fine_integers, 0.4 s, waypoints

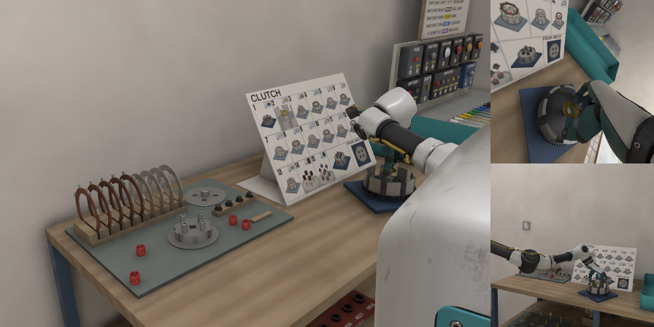R 365 -805 71, -1 0 -100, 12 -99 0, 19, tips 17 23 107, 17 70 108, 6 44 65, -10 42 57, -22 41 52. Base. Camera 31 244 512, 56 -74 -37, -80 -60 -1
36465,-80530,7125,-31355,-1949,111,1930,1700,2275,10674,1733,6994,10782,621,4416,6467,-1037,4184,5726,-2174,4086,5197,0,0,0

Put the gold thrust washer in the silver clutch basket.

36198,-80982,5808,-31312,-1950,-182,451,1733,2583,10533,1794,6559,10643,618,4414,6510,-1055,4204,5699,-2125,4044,5225,-3,-3,3
